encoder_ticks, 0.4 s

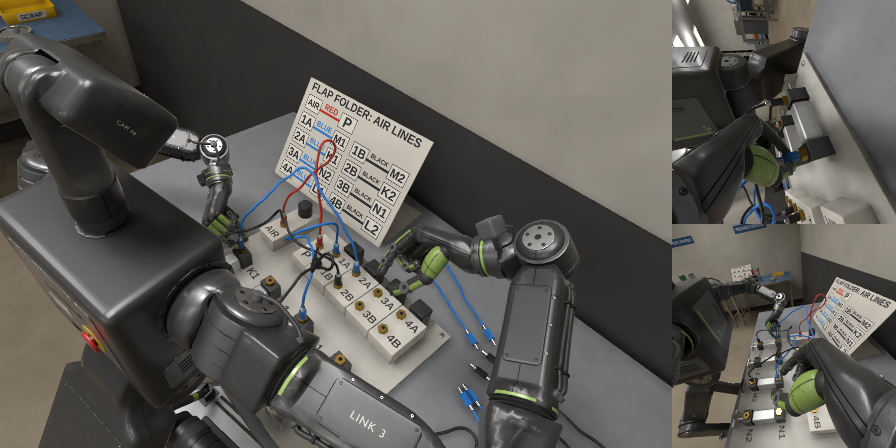R joints 52 89 -35 106 149 -94 -14, 269 -305 302, -60 38 -71, 53 85 0, 13, tips 15 27 124, 15 67 126, 7 43 74, -10 40 66, -22 39 59. L joints 68 58 -89 113 -46 68 25, 297 94 77, 9 -78 -62, 99 11 0, 2, tips 15 -33 124, 16 -57 125, 6 -44 68, -10 -40 60, -21 -40 54. Torso joints 416. Base. Camera -120 -462 826, 58 40 -71, 61 -79 6
2638,3060,1651,3254,3748,977,1890,13,15,27,124,15,67,126,7,43,74,-10,40,66,-22,39,59,2818,2708,1038,3335,1529,2816,2328,2,15,-33,124,16,-57,125,6,-44,68,-10,-40,60,-21,-40,54,416,0,0,2048

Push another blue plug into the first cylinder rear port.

2639,3059,1651,3254,3748,977,1891,13,15,27,124,15,67,126,7,43,74,-10,40,67,-21,39,59,2814,2703,1036,3324,1532,2821,2325,0,19,-62,112,21,-29,111,6,-44,63,-10,-41,57,-21,-41,51,416,0,0,2048
